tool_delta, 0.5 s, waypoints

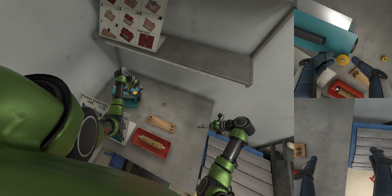R 427 805 261, 8 98 16, 96 -3 -27, 126, tips 0 -75 146, 12 74 147, -12 74 147. L -96 811 574, 0 100 -1, 99 0 16, 41, tips 0 30 145, 12 -29 146, -12 -29 146. Base. Head 26 57. Camera 1834, 0 84 54, 100 0 0

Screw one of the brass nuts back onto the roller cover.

R500500500 L499500500499501422501t500500500i500499500m500499500 B500500500 E499500
